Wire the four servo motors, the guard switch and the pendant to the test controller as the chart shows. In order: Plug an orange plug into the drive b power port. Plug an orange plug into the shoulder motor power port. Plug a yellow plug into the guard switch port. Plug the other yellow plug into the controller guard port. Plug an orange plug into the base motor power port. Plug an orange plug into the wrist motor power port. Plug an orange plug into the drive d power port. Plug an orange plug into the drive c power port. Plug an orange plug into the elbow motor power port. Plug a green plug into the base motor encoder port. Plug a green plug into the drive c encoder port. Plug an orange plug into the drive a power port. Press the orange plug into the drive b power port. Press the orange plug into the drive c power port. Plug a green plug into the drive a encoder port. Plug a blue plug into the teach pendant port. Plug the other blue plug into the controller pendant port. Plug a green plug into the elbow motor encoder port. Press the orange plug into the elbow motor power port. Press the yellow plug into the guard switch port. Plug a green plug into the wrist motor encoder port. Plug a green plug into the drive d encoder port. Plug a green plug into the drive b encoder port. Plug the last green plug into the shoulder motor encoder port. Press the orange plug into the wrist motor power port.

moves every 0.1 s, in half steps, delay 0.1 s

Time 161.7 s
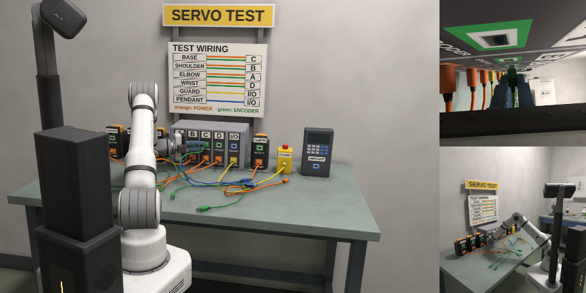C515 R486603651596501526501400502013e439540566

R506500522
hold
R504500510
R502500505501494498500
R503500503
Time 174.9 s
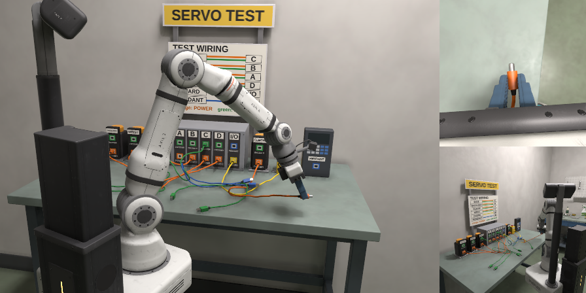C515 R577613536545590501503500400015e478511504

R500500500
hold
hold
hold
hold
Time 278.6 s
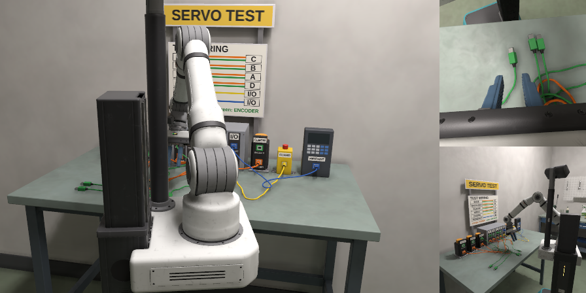C515 R460604577494589456401500514028e482495535

hold
hold
R496524483500496500500
R492550467500492500500
R492562460500492500500
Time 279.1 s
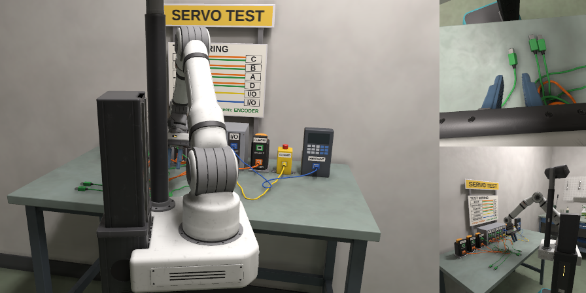C515 R460607575494589456401500513028e482495535

R494556465500492500500
R495550470500494500500
R495546474500494500500
R497542480
R498538484500496500500
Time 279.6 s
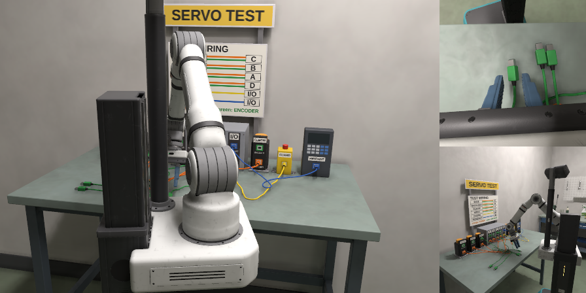C515 R459621567497589455400500507028e478499537

R498532488
R498526495
R499520497
R500514500
hold
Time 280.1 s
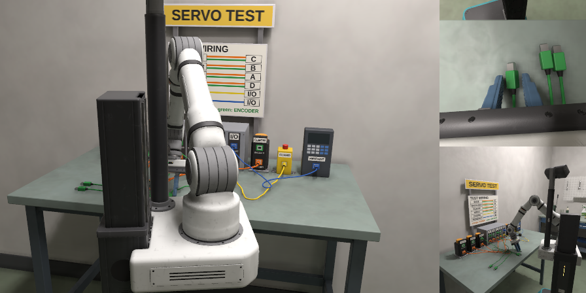C515 R458628565498589455400500506028e477503540

R500502500
hold
hold
R500500500500500500472
hold
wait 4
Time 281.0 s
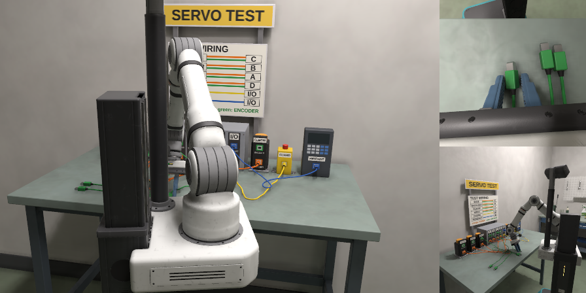C515 R458629565498589455400500506021e476503541

hold
hold
R500492500
R500478500
R500460500
R502446501
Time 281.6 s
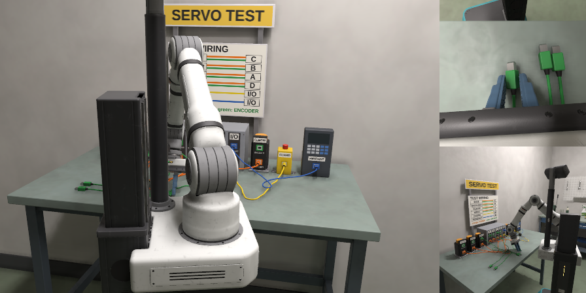C515 R458626565498589455400500506020e477502540

R503442499
R500442500
R498450499
R500460500
R500476500
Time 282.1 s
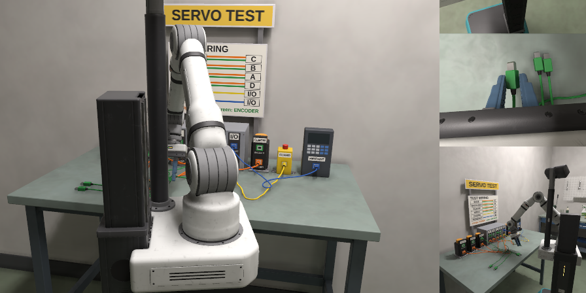C515 R458611565498589455400500506020e479494532

R500488500
hold
hold
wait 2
R506480507500504500500
R511456515500510500500
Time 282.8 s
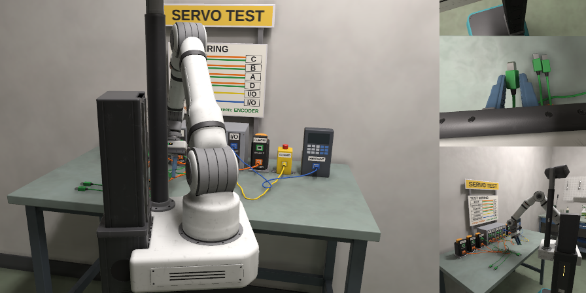C515 R458610565498589455400500506020e479493531

R523432524501528498500
R536422534499546493500
R552420542497562490500
R565424548496572490500
R571436548495578491500
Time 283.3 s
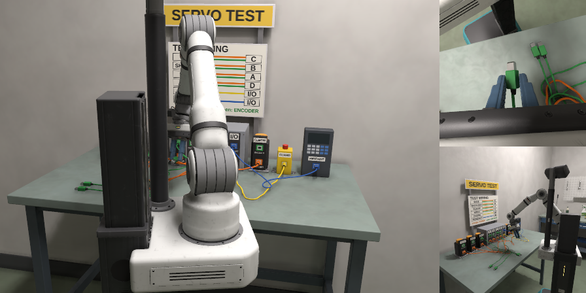C515 R464594573488589457407504535020e487488526

R576448548493578491500
R574460547490578492500
R571466548490580492500
R572476546491580494500
R571482544491580496500
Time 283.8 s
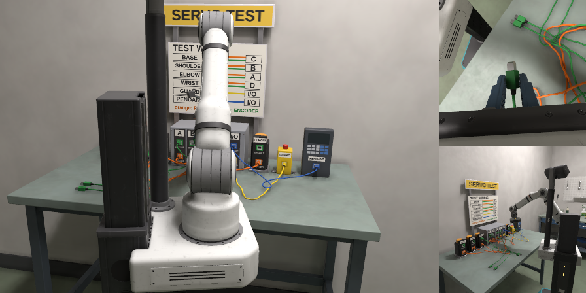C515 R484580588465589469459515590020e503486524

R572488542490580498500
R573490542487580499500
R573496542489580500500
R573502544488580502500
R573506542490578504500
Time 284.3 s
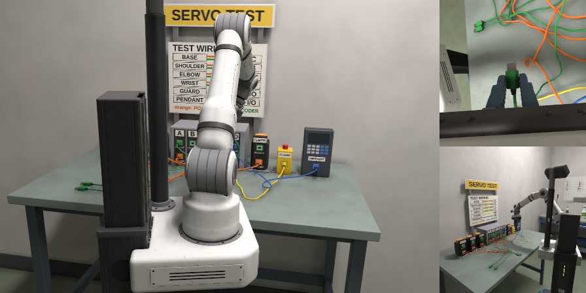C515 R503578602451587491528525593020e514487524

R573510542491578505500
R575516545491580505500
R575522545493580508500
R576532546494580509500
R578540548494580509500
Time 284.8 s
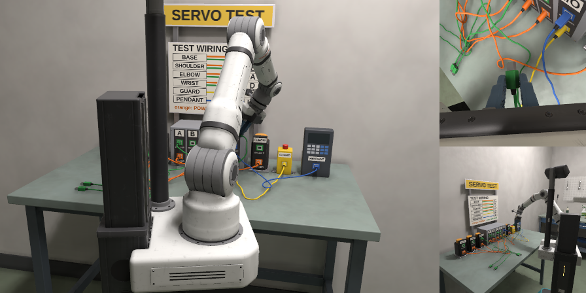C515 R524582615450584520579535550020e523490525

R578550553496578509500
R575558556498572510500
R562562551500560506500
R547558545500546504500
R526548536501528503500
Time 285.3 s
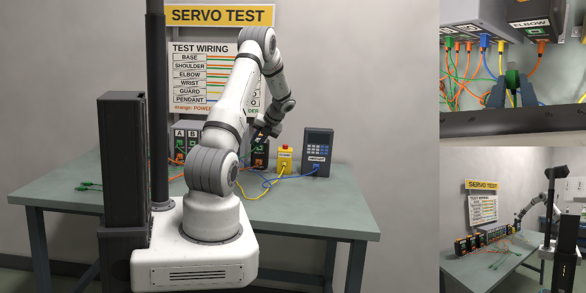C515 R544596627464582545590543495020e530497531

R516538530502514501500
R505520519
hold
R498500499500500500500
hold
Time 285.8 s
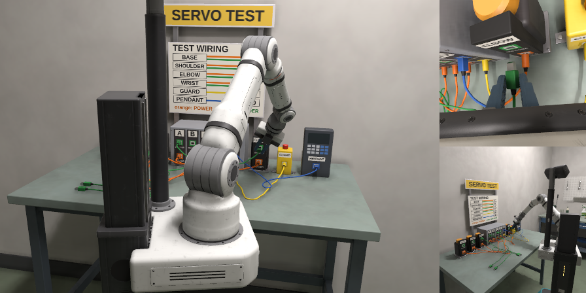C515 R547602633468581549589544486020e531501534

R501500503
R500500511
R501500518
R503500520
R504500517
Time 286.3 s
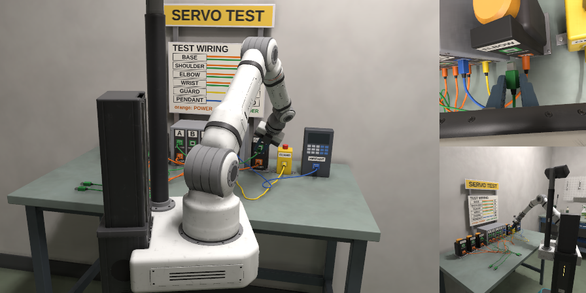C515 R547602634467581549589544486020e531502536

R503498514
R502500512
R503498514
R504498517
R504500521
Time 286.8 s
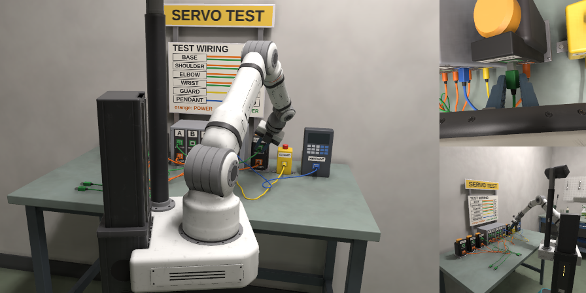C515 R548602639467581549589544486020e532505538

R504498523
R503498520
R503500514
R500500504
R499500497
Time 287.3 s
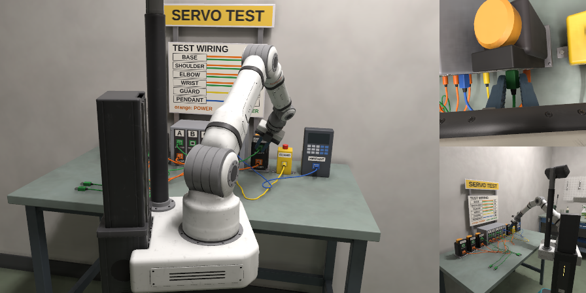C515 R548602641467581548589544486020e532507540

hold
hold
R500498496498500499515
R500498496498500499514
hold
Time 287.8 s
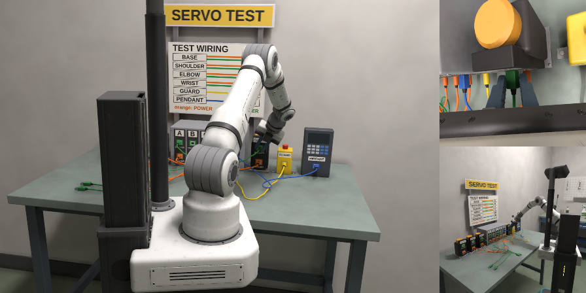C515 R548603641468581549589544486020e532506539

hold
hold
hold
hold
hold
R500500500
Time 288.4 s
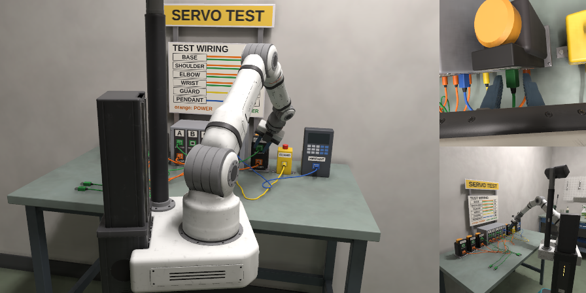C515 R548602641468581549589544486034e532506539

hold
R499500497
R496498488500500494500
R494496476498502484500
R492498467494502465500
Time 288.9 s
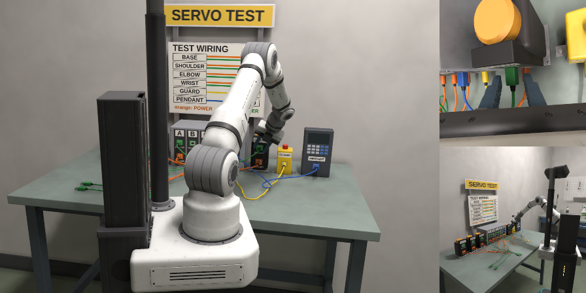C515 R548602638472583548591539485034e530504537

R493504463492504451500
R496516479493504448500
R499528497493504452500
R502540516496502468500
R505546526
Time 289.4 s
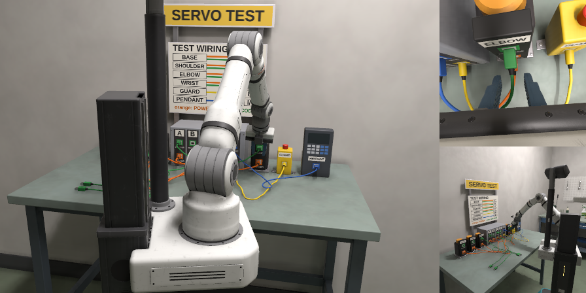C515 R546607635507589544598501482034e520499537

R507548526
R506546524
R501536518501500498500
R502528512
R502516505
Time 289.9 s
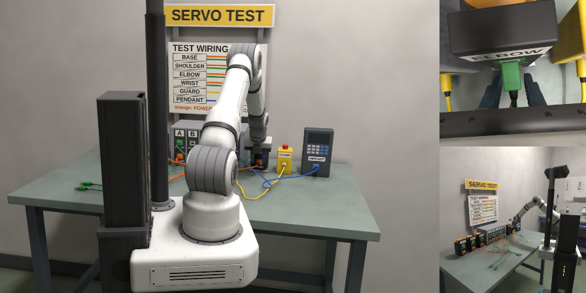C515 R547617640509589544598500482034e521507544

hold
R500500500
hold
R500500500500500500466
hold
hold
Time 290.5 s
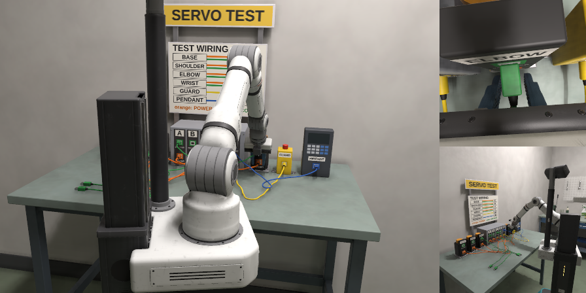C515 R547618641509589544598500481031e521508545

hold
hold
hold
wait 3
R501500503497498501500
R503498508496494500500
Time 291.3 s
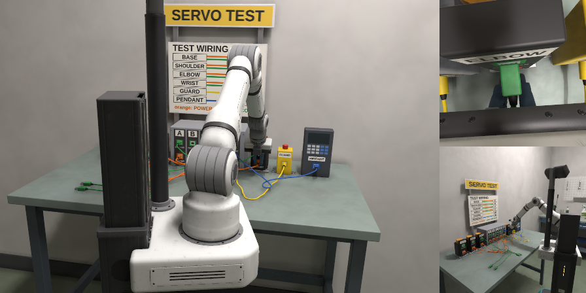C515 R548618641508590544598500482015e521508545

R504498512497494501500
R504500517
R505500515
hold
R503500510
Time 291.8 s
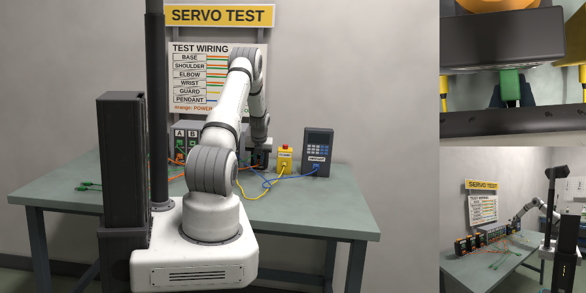C515 R548618641506591542599500484015e522509545

R501500503
R502500501
hold
hold
R502498501500500500521
hold
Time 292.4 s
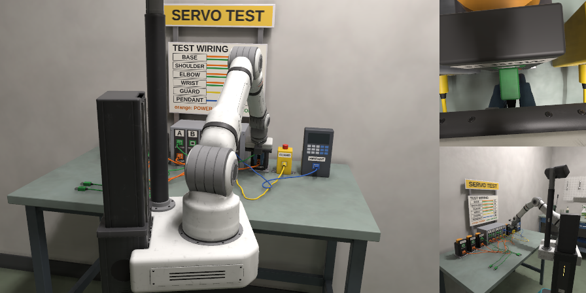C515 R548618641507590543599500485015e522509545

hold
hold
hold
hold
R499494497
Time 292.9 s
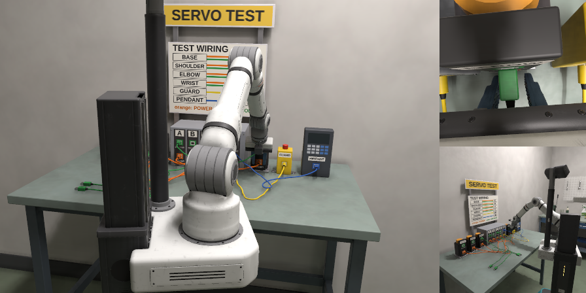C515 R548618641507590543599500485036e522509545

R497480490
R497462481
R496444473
R494434467
R493428465
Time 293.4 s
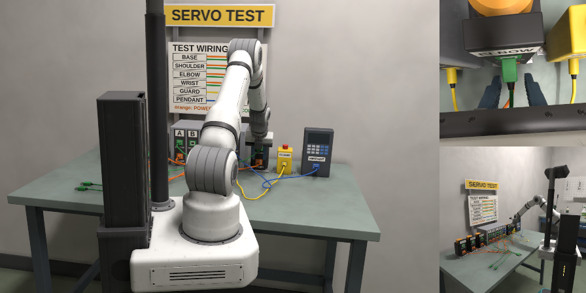C515 R547608636507590543599500484036e520500538

R502430464
R523438464500500500500
R546452467
R561466471
R570484476
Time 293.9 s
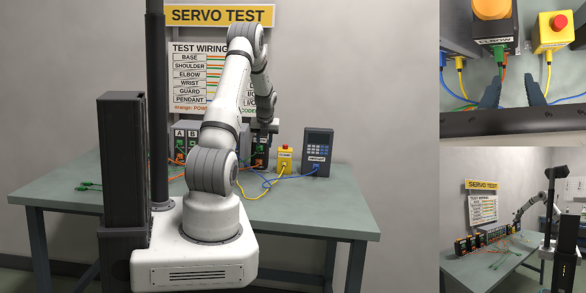C515 R555593627507590543599500485036e521491528

R574510489501500498500
R573534501
R567548510
R556554516502500501500
R536562523
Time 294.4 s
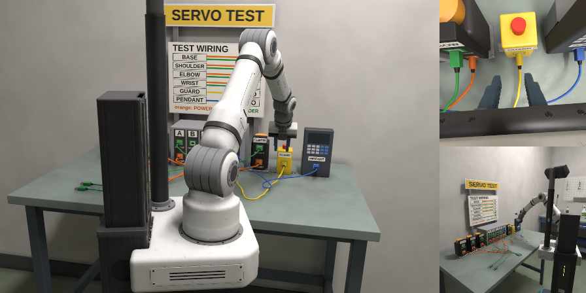C515 R571600627507590543599500485036e529496530

R518568531
R507564531
R504554527
R503542520
R502530516
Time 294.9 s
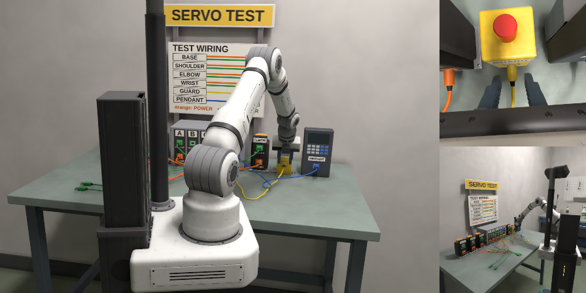C515 R575616635507590544599500485036e536510541

R501514509
hold
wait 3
R500500500500500500465
hold
hold
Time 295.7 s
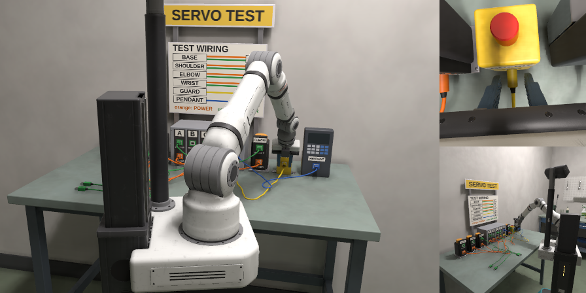C515 R575618636507590544599500485036e536512542

hold
hold
hold
hold
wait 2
R500498504496500500500
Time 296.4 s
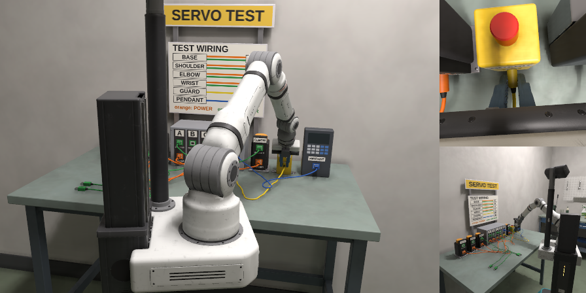C515 R575618636507590544599500485014e536512542

R501498507493500501500
R502498512
R503498514500500500500
hold
R502500512
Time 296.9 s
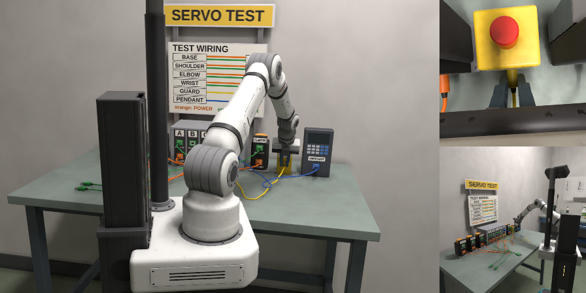C515 R575618636506592540599500485014e536513543

R502500505
R500500500
hold
hold
R500498500500500500515
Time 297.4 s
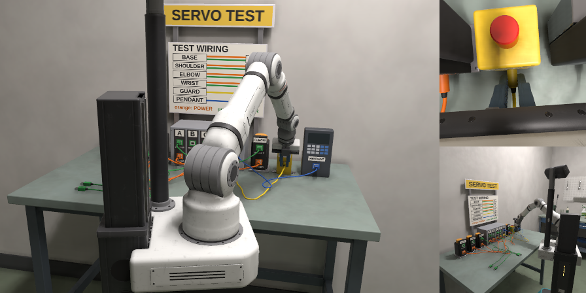C515 R575618636506591541599500485014e536513542

R500498500500500500514
hold
R500500500
R500498500
R497482492
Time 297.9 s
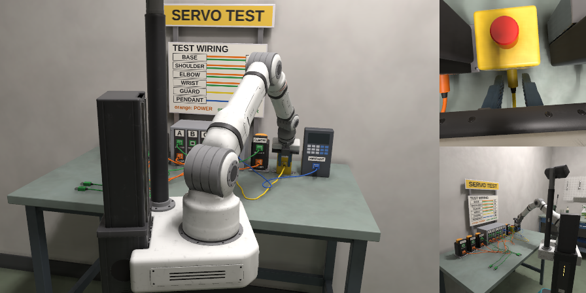C515 R575618636506591541599500485028e536513542

R493460480
R483434461498502499500
R471418443496502500500
R454414426493502501500
R443422412490502503500
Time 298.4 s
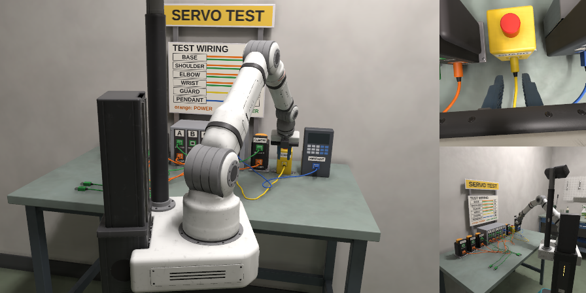C515 R571604627507592539599500484028e530497531

R433438400488504504500
R430452394488504504500
R433472400488504502500
R439490411491502501500
R450506430493502501500
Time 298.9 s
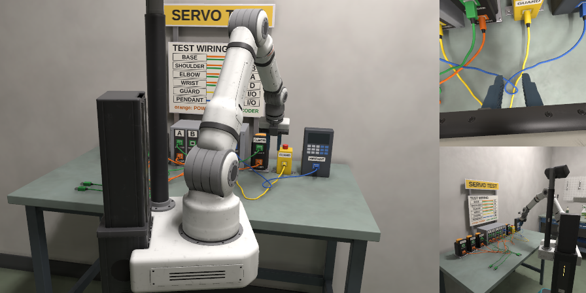C515 R556592605506595532598500481028e520483515

R465512447
R481510471
R492504488
hold
hold
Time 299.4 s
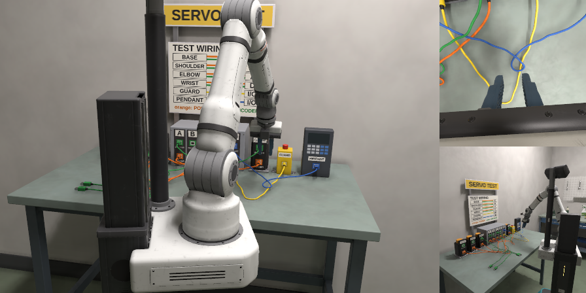C515 R548593593506595529598500480028e516479509

hold
B496500497
B488500491
B477500483
B467501473
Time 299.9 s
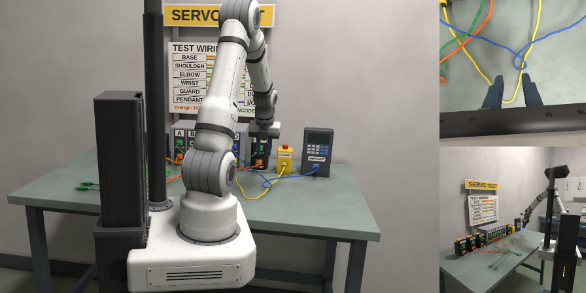C515 R545593592506596529598500479028e511479508

R498498499 B459501464
B453501457
R503500499 B448502451
B445502448
B446502446
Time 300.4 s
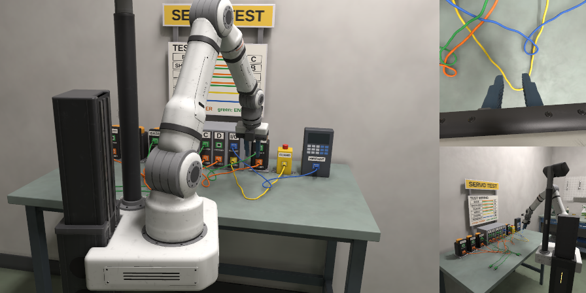C515 R533593585509596528595500470028e491479504

B450503447
B456504450
B464504459
B473505470
B484505482
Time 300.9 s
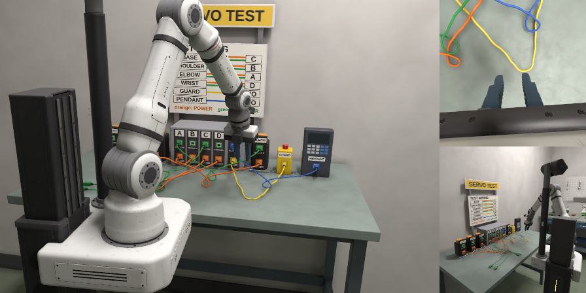C515 R527593575512595527591500458028e477479500

R502502501 B493506497
R501502503 B492506513
B483506531
R493498501 B474505554
R492496503500498500500 B467503581
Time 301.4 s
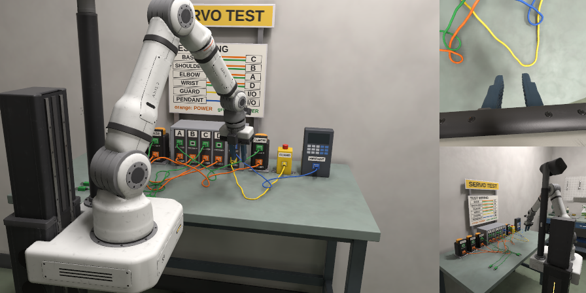C515 R521593574512596527590500457028e470479500

R497500503 B462501602
R499500504 B459500614
R494498500 B460499617
B465500613
B472499604
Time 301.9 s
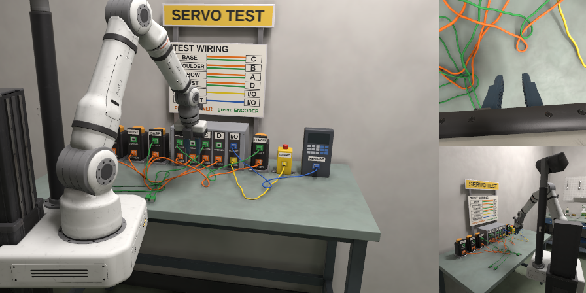C515 R475593591506596529597500477028e444479507

B480497581
R504498495 B490496556
hold
R509502499
hold
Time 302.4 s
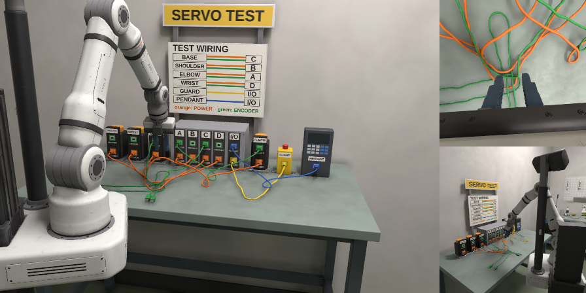C515 R449593602502596529600500493028e427479514

R498500499
hold
R503500499500502500500
R503498499
hold
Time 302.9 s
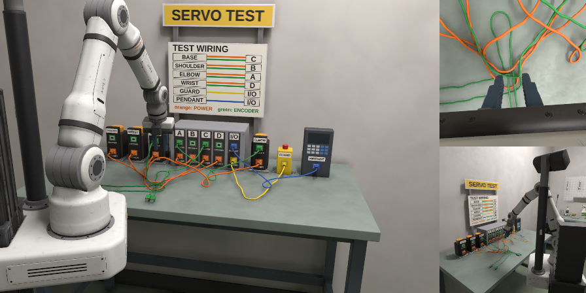C515 R448593602502596529600500493028e426479514

hold
hold
R492508510491504501494 B500500500
R480516522480506503500
R475522531470508505500
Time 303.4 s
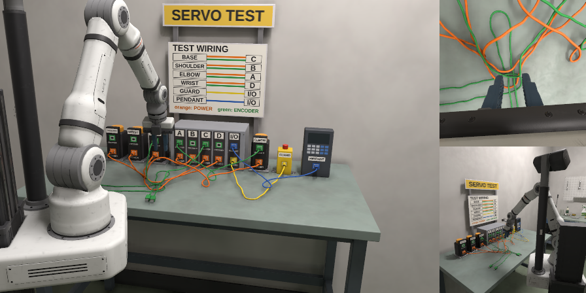C515 R448594603502597526600500491025e427479515

R470522531465510506500
R472518526471510503500
R480516522480506503500
R488510513488504502500
hold
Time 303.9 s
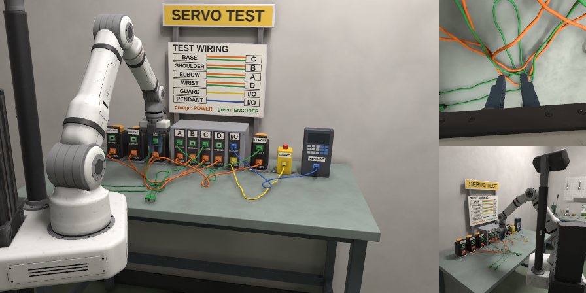C515 R441600610500600502599501484022e426488531

hold
hold
R499516502502494501496
R499536504502488501500
R498558506500474500500
